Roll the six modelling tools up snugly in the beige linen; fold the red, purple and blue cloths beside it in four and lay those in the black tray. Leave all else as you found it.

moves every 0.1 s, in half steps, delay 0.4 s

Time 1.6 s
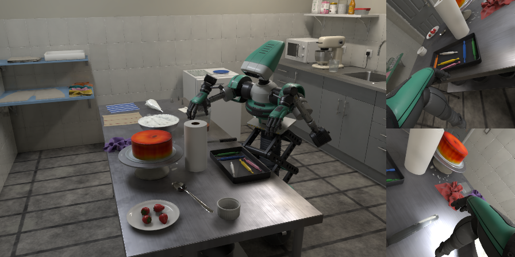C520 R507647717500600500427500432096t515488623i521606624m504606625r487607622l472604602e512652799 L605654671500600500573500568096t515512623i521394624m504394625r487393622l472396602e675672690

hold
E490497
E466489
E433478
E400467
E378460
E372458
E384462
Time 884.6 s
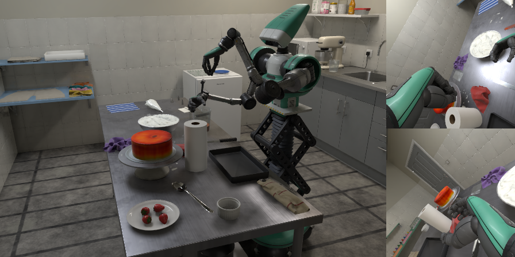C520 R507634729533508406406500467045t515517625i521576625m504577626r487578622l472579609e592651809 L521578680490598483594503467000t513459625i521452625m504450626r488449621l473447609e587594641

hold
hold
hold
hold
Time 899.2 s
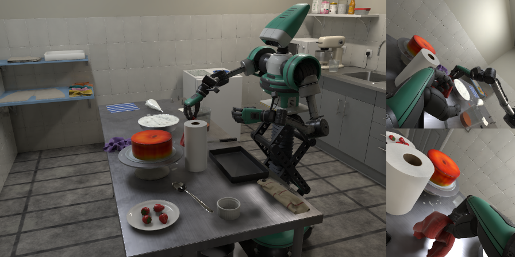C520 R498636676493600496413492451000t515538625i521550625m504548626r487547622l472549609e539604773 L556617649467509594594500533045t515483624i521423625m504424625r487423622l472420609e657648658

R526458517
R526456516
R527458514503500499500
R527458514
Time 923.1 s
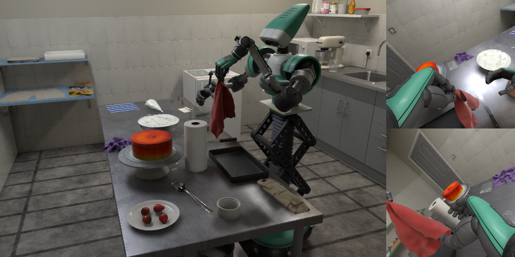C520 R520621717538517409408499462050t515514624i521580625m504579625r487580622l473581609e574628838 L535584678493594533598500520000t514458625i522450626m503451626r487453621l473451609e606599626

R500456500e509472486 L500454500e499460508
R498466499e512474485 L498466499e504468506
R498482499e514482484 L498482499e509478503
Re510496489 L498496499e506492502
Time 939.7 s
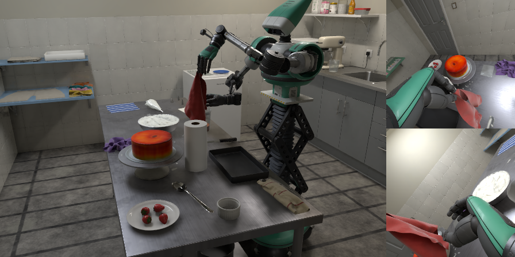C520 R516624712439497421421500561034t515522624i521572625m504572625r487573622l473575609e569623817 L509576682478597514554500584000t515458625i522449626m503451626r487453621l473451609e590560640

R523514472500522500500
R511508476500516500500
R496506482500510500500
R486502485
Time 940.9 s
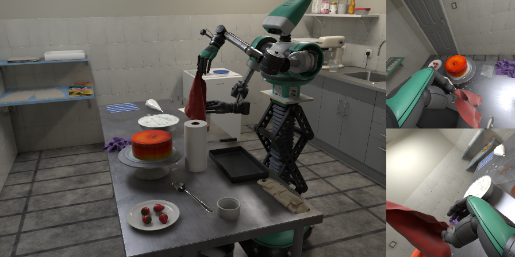C520 R517629700420496440440500580035t515522624i521572625m504572625r487573622l473575609e574631791 L509576682478597514554500584000t515458625i522449626m503451626r487453621l473451609e590560640

R498498499
hold
hold
R498500499t500502500i500498500m500497500r500497500l500497500
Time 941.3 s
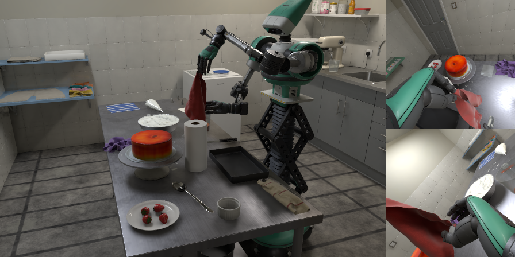C520 R515628698420496440440500580035t515522624i521572625m504572625r487573622l473575609e574630789 L509576682478597514554500584000t515458625i522449626m503451626r487453621l473451609e590560640

R496500499t500504500i500495500m500495500r500495500l500495500
Rm500495500r500495500l500495500
Rt500504500i500495500m500495500r500495500l500495500
Rt500503500i500495500m500495500r500495500l500495500
Rt500503500i500495500m500495500r500495500l500495500
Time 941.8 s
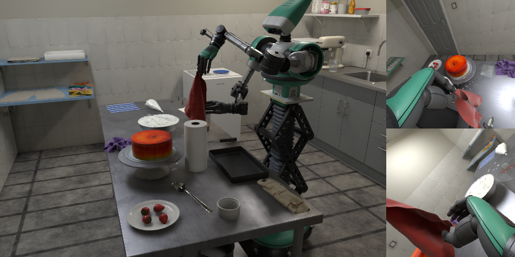C520 R514628698420496440440500580031t515523624i521570625m504569625r487571622l473572609e574630789 L509576682478597514554500584000t515458625i522449626m503451626r487453621l473451609e590560640

Rt500503500i500495500m500495500r500495500l500495500
Rt500504500i500495500m500495500r500495500l500496500
Ri500495500m500495500r500495500l500496500
Rt500504500i500495500m500495500r500495500l500496500
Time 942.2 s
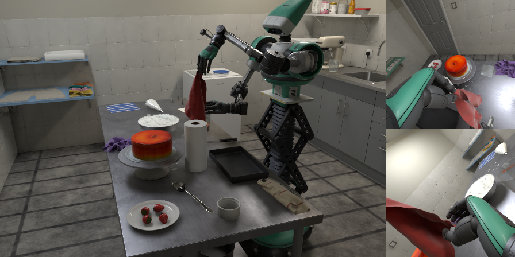C520 R514628698420496440440500580021t515527624i521564625m504563625r487564622l473566609e574630789 L509576682478597514554500584000t515458625i522449626m503451626r487453621l473451609e590560640

Rt499504500i500495500m500495500r500495500l500496500
Rt499504500i500495500m500495500r500495500l500495500
Rt500504500i500494500m500495500r500495500l500495500
Rt500504500i500494499m500494499r500495500l500495500
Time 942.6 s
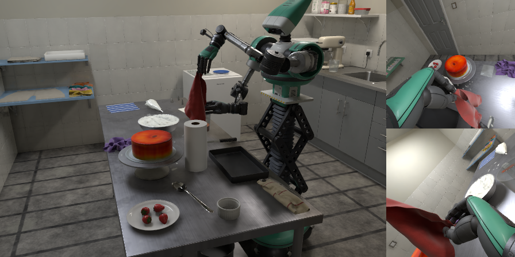C520 R514628698420496440440500580011t516531624i521558625m504557625r487558622l472560609e574630789 L509576682478597514554500584000t515458625i522449626m503451626r487453621l473451609e590560640

Rt500504500i500494498m500494499r500494500l500495500
Rt500505500i500495499m500496500l500495500
Rt500506500
Rt500505499i500499500
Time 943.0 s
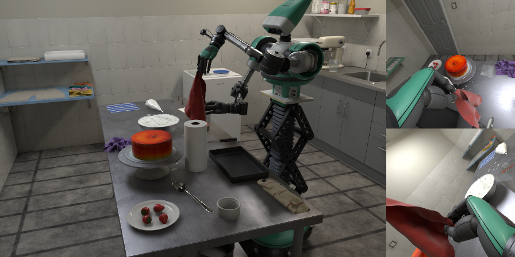C520 R514628698420496440440500580000t515536624i521551626m504551625r487552622l472554609e574630789 L509576682478597514554500584000t515458625i522449626m503451626r487453621l473451609e590560640

Rt501513496i499494498m501495498
Rt501520493i499490496m501493497
Rt502522492i498488495m501493496
hold
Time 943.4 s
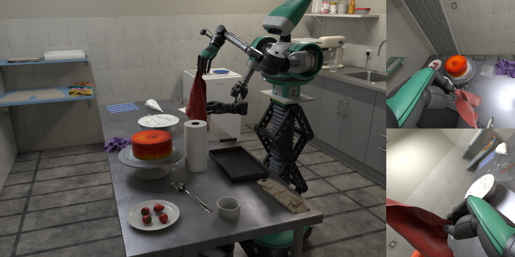C520 R514628698420496440440500580000t515536626i521551626m504549626r487547622l472549609e574630789 L509576682478597514554500584000t515458625i522449626m503451626r487453621l473451609e590560640

hold
hold
hold
hold
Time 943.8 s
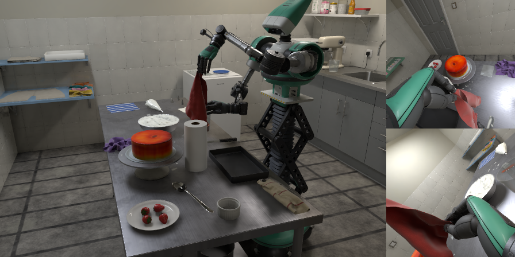C520 R514628698420496440440500580000t515537625i520551626m504549626r487547622l472549609e574630789 L509576682478597514554500584000t515458625i522449626m503451626r487453621l473451609e590560640

hold
hold
hold
hold
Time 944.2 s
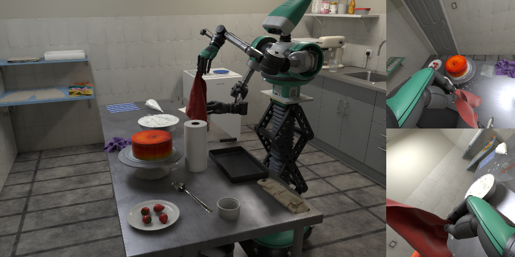C520 R514628698420496440440500580000t515538625i520551626m504549626r487547622l472549609e574630789 L509576682478597514554500584000t515458625i522449626m503451626r487453621l473451609e590560640

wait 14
Re507504498
R501498498e531516496
Re555526494
Re565526491
Re567524490
R501500503e556518490
R499500504500496500500e531510502 L501502498
R496498505498492499500 L501502496501498498500
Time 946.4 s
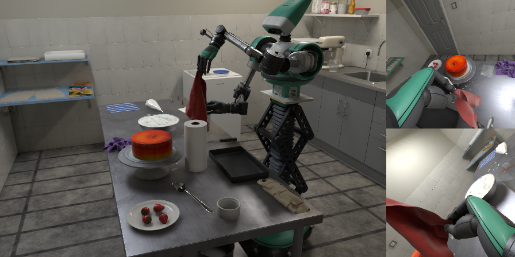C520 R514628698420497440440500580000t515538625i520551626m504549626r487547622l472549609e583634788 L509576682478597514554500584000t515458625i522449626m503451626r487453621l473451609e590560640

R497498508497486501500 L503502497
R497496509499482502500 L503502497503498499500
R494496511500476500500 L506504496503498499500
R493494513500474500500 L506504494503496499500e507494492
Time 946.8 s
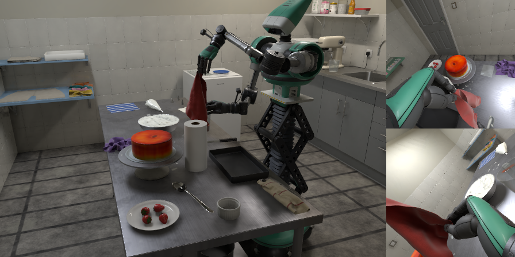C520 R514628698422497437437500578000t515538625i520551626m504549626r487547622l472549609e590637788 L509576682478597514554500584000t515458625i522449626m503451626r487453621l473451609e590560640

R495494513497472501500e490490535 L506504494503496499500e509486493
R496494511497472501500e478486558 L506502494503496499500e509488493
R496498511500472500500 L508508494503496497500e506500494
R493494513500472500500 L506504494
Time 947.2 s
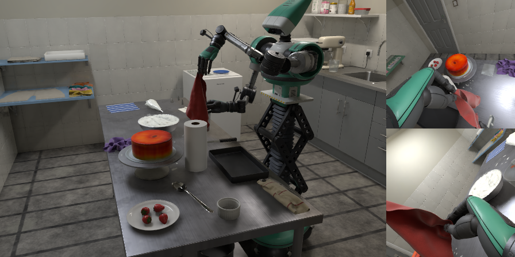C520 R513627700433496426426500567000t515538625i520551626m504549627r487547622l472549609e588636798 L510577681479597515552498585000t515458625i522449626m503451626r487453621l473451609e591560639

R492494512499474502500 L506504494503496499500
R493492513497474501500 L507504492503496499500
R494494511500472500500 L509506493503496499500e506498494
R494494511500472500500 L508504494503496497500e509490493
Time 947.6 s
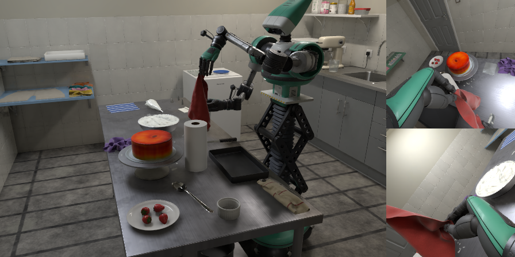C520 R513626702447495415415501553000t515538625i520551626m504549627r487547622l472549609e583633809 L511578680480597516550496586000t515458625i522449626m503451626r487453621l473451609e592559637

R493494513499472502500 L506504494e509488493
R493496513499474502500 L506506494503496499500e509490493
R493494513500474500500 L506506494505496498500
R493494513502474501500 L508506494505496498500
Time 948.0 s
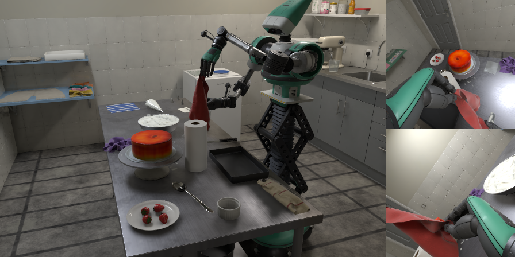C520 R512625704467494406406500533000t515538625i520551626m504550627r487547622l472549609e579627818 L513579678480596518547493588000t515458625i522449626m503451626r487453621l473451609e594558636

R493490513506474502500 L509508493505494498500
R495490513508474501500 L511510493507494498500
R497488514508474501500 L510512495508494496500
R497488514510474501500 L510512495508494496500
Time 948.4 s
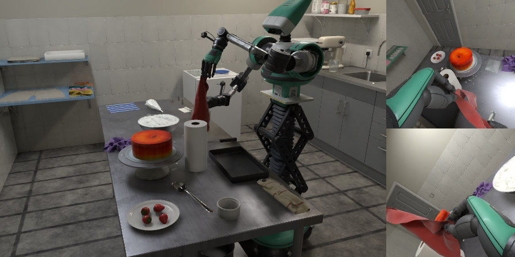C520 R512624706485494401401500515000t515538625i520552626m504550627r487547622l472549609e575622826 L515581677481596520545490589000t515458625i522449626m503451626r487453621l473451609e595557634

R495486513509474503500 L510512495508494496500
R495486513509474503500 L510512495508494496500
R497490514510474501500 L510514495508494496500
R497488514510474501500 L510512495507494498500
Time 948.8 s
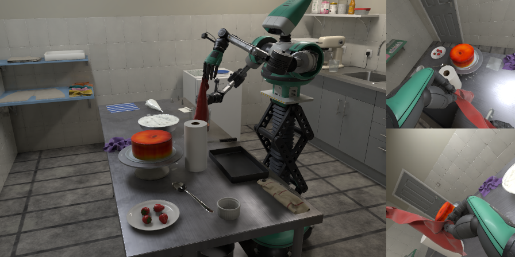C520 R512622708502499400400499498000t515538625i520552626m504550627r487547622l472549609e572616831 L516583676482596524541486590000t515458625i522449626m503451626r487453621l473451609e596559633

R495490513510474501500 L510512495509492499500
R495490513509474503500 L510512495510492497500
R495488513508474503500 L510514495508494496500
R497486514510476501500 L510514495508494496500
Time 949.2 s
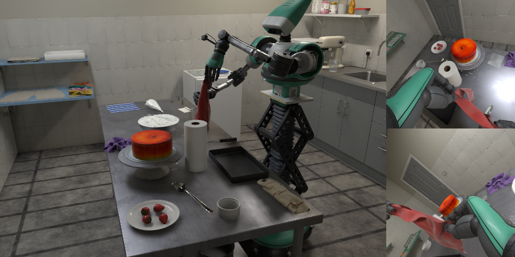C520 R511620712523507403403498477000t515539625i520552626m504550627r487547622l472549609e574617831 L519586675483594529536479591000t515458625i522449626m503451626r487453621l473451609e598561631

R497486514512480502500 L510514495508494496500
R498486512515484505500 L510512497507494498500
R499486508516488508500 L510510497507494498500
R500484506519492511500 L507508498507494498500
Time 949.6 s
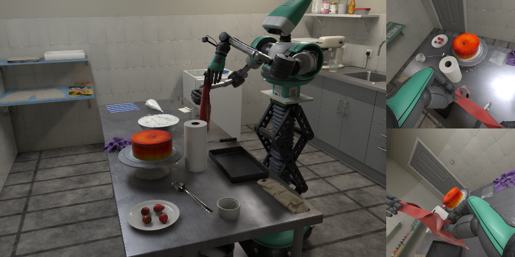C520 R511618714538513408408499462000t515539625i520552626m504550627r487547622l472549609e572616830 L521588675483593533532474591000t515458625i522449626m503451626r487453621l473451609e600564630

R501482504521494512500 L506508500504494499500
R501482504523498512500 L504508499504496499500
R501482504523500514500 L504508499504496499500
R501482504524500515500 L506508500506494500500
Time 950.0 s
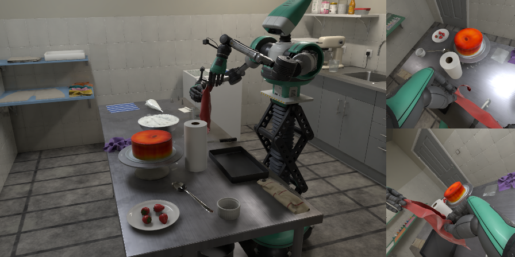C520 R511615717547527416413500452000t515539625i520552626m504550627r487547622l472549609e566610832 L523591674483591537527468591000t515458625i522449626m503451626r487453621l473451609e601565628

R501484503524498515500 L508508503506494500500
R501484503523498512500 L506508500504494499500
R501484503523498512500 L506510500504496499500
R501484504524500515500 L504510499506496500500
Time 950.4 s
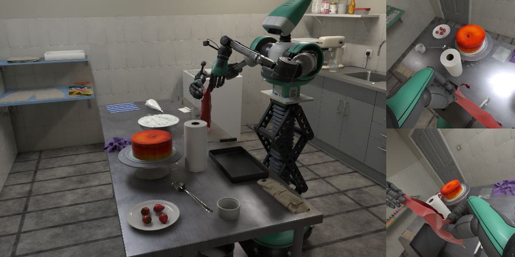C520 R511613718544542421413499451000t515539625i520552626m504550627r487547622l472549609e562602835 L523593674482590539524465591000t515458625i522449626m503451626r487453621l473451609e602567628

R503484503524500515500 L504508501506494500500
R503484503523500514500 L504508501504494499500
R503484503523498512500 L506508500504494499500
R501484504523498512500 L506508500505496498500
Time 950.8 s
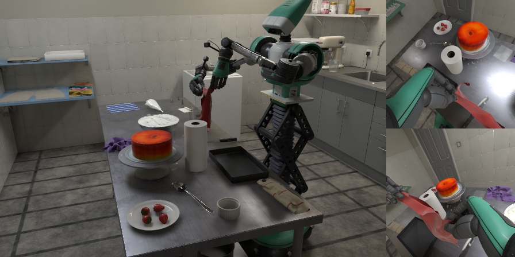C520 R511610719540559430414500450000t515539625i520552626m504550627r487547622l472549609e558596835 L525595674480588542520462590000t515458625i522449626m503451626r487453621l473451609e604568627

R501484503524498515500 L506508500507494498500
R501486503524500515500 L506510500506494500500
R501486503523500514500 L506510500506494500500
R504486501523498512500 L506508500504496499500
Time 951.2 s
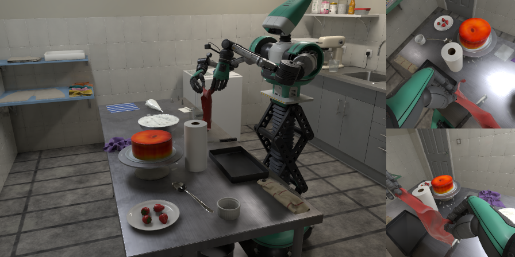C520 R511608720534574442414500449000t515539625i520552626m504550627r487547622l472549609e555593834 L525596675479587545517458589000t515458625i522449626m503451626r487453621l473451609e605570626

R504486501523498512500 L506508502504496499500
R503486503525500513500 L504508501504494499500
R503486503524500515500 L504508499506494500500
R503486503523498514500 L506508500506496500500
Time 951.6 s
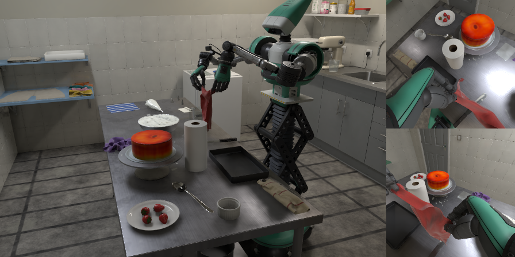C520 R511606721526586456414499449000t515539625i520552626m504550627r487547622l472549609e551589830 L527598675477585548513454588000t516458625i522449626m503451626r487453621l473451609e606571625

R504488501519498511500 L506508500504496499500
R501490503516500510500 L504506499503496499500
R502492501513500507500 L502504501503498499500
L502502501502498501500
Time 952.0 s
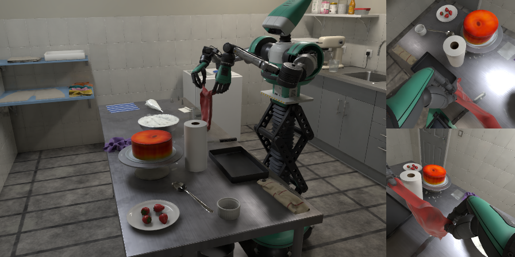C520 R511603722517594471414500449000t515539625i520552626m504550627r487547622l472549609e547586826 L527600675476583550510451586000t516458625i522449626m503451626r487453621l473451609e608572625

R499498502504500501500
hold
hold
hold
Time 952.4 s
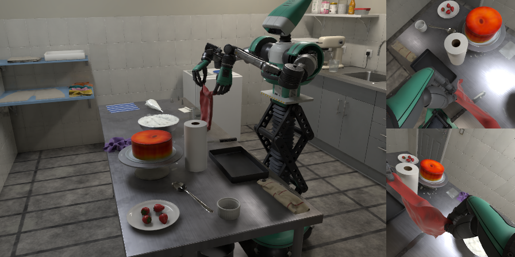C520 R511601723511598482414500448000t515539625i520552626m504550627r487547622l472549609e545585823 L528601675475582551507449586000t516458625i522449626m503451626r487453621l473451609e608573624

hold
hold
hold
hold
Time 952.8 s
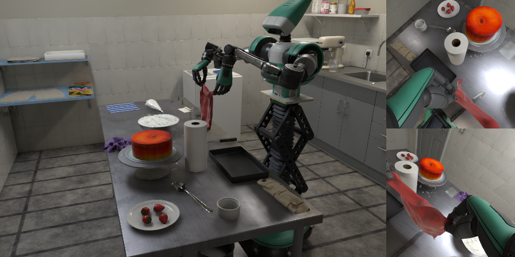C520 R511601723511598482414500448000t515539625i520552626m504550627r487547622l472549609e545584823 L528601675474582551507449586000t516458625i522449626m503451626r487453621l473451609e609573624

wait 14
B500502500
B500505500
B500510500
B500515500
B500521500
B499525500
L501500496 B499530500
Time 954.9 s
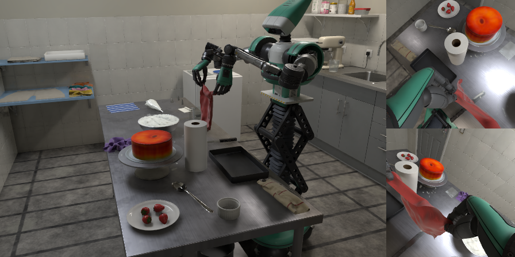C520 R512601722511598482414500448000t515539625i520552626m504550627r487547622l472549609e546584821 L529601674474582551507449586000t516458625i522449626m503451626r487453621l473451609e609573622

B500534500
B500539500
B499542500
B499546500
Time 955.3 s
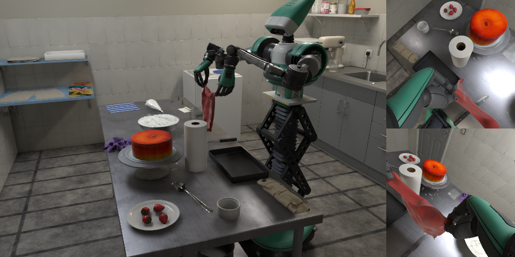C520 R515602714511598482414500448000t515539625i520552626m504550627r487547622l472549609e549585812 L532602665474582551507449586000t516458625i522449626m503451626r487453621l473451609e613573613

B500550500
B500553500
B499555500
B499558500
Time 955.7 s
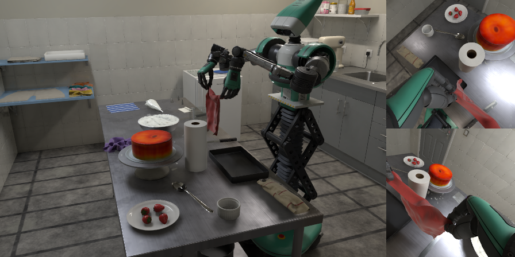C520 R520602698511598482414500448000t515539625i520552626m504550627r487547622l472549609e555585795 L537602650474582551507449586000t516458625i522449626m503451626r487453621l473451609e619573596

B499560500
B499561500
B499562501
B499564500
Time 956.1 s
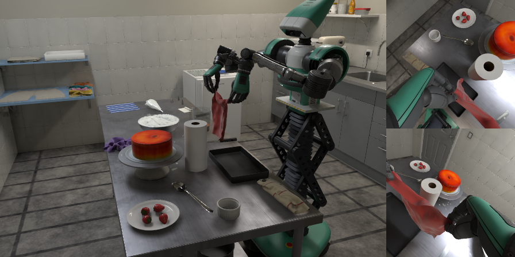C520 R528601677511598482414500448000t515539625i520552626m504550627r487547622l472549609e563585774 L545602629474582551507449586000t516458625i522449626m503451626r487453621l473451609e627573575

B499564500
B499564500
B499563501
B499562500
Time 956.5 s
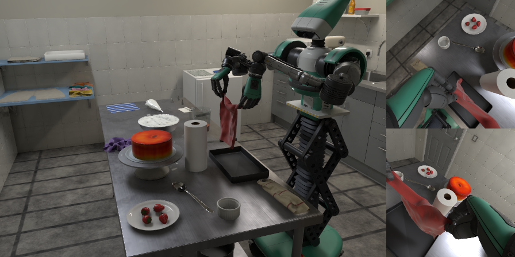C520 R537601653511598482414500448000t515539625i520552626m504550627r487547622l472549609e572585749 L554601604474582551507449586000t516458625i522449626m503451626r487453621l473451609e636573550

B500561500
B500560500
R500500500 B499558500
B499555500
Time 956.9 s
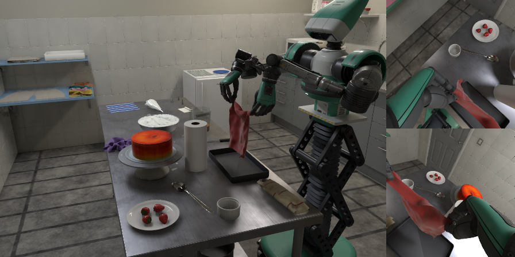C520 R547601627511598482414500448000t515539625i520552626m504550627r487547622l472549609e581585724 L564602579474582551507449586000t516458625i522449626m503451626r487453621l473451609e645573525

B499552500
B499549500
B499545500
B500542500
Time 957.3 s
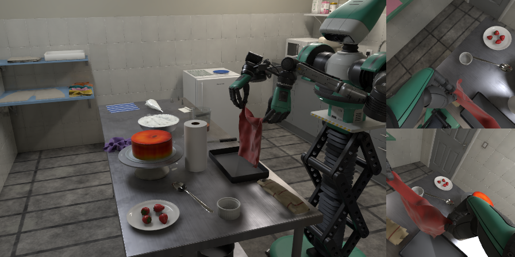C520 R555602604511598482414500448000t515539625i520552626m504550627r487547622l472549609e590585701 L572602556474582551507449585000t516458625i522449626m503451626r487453621l473451609e653573503

B500538500
B500534500
B499529500
B499524500
